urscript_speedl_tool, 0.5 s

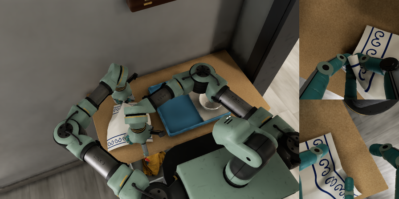R -83 957 400, 1 100 -3, -64 -2 -77, 76, tips 0 -46 147, 40 23 147, -40 23 147. L -174 946 615, -6 99 15, 97 9 -22, 2, tips 0 16 146, 5 2 148, -4 2 148. Base. Camera 1006, -4 84 54, 100 5 0

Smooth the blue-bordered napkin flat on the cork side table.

speedl(in_tool([-0.003, 0.025, -0.015, 0.00, 0.00, 0.00]), a=5) # right
rq_move(54) # right
set_thumb([0.000, -0.030, 0.000]) # right
set_index([0.026, 0.016, 0.000]) # right
set_middle([-0.026, 0.015, 0.000]) # right
speedl(in_tool([0.000, 0.000, 0.000, 0.00, 0.00, 0.00]), a=5) # left
rq_move(228) # left
set_thumb([0.000, 0.000, 0.000]) # left
set_index([0.000, 0.000, 0.000]) # left
set_middle([0.000, 0.000, 0.000]) # left
set_base([0.000, 0.000, 0.000])
